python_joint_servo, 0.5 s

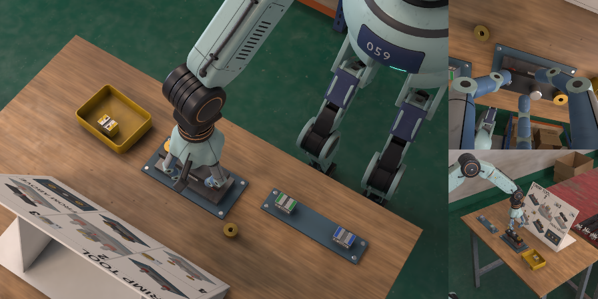R joints 16 43 85 3 45 85, 535 -164 105, 0 0 -100, -22 -97 0, 39, tips 0 -28 146, 24 12 146, -23 15 146. Torso joints 280. Base. Camera 996 180 1191, -42 -26 -87, -54 84 1
arm.servo_j([0.286, 0.755, 1.477, 0.048, 0.787, 1.478])
arm.gripper.move(0.039)
arm.move_thumb(0.000, -0.028, 0.146)
arm.move_index(0.024, 0.012, 0.146)
arm.move_middle(-0.023, 0.015, 0.146)
torso.move(0.280)
base.move(0.000, 0.000, 0.000)

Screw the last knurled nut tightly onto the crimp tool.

arm.servo_j([0.132, 0.821, 1.419, 0.021, 0.774, 0.522])
arm.gripper.move(0.042)
arm.move_thumb(0.000, -0.029, 0.146)
arm.move_index(0.025, 0.014, 0.146)
arm.move_middle(-0.025, 0.015, 0.146)
